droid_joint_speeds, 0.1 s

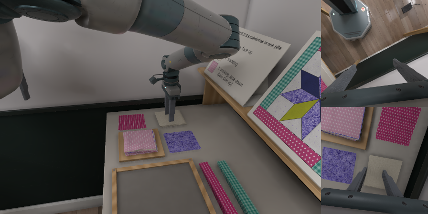R joints 66 43 -99 75 -101 62 -77, 632 -354 45, -1 0 -100, 92 40 -1, 54. L joints 26 43 -34 128 56 -115 55, 443 276 193, 0 0 -100, 0 100 0, 128. Torso joints 856. Base. Camera -222 -438 598, 85 13 -51, 15 -99 1

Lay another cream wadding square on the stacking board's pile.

[-0.07, -0.05, 0.01, -0.14, 0.01, -0.07, -0.05, 0.58, 0.00, 0.00, 0.00, 0.00, 0.00, 0.00, 0.00, 0.00, 0.000, 0.000, 0.000, 0.00]
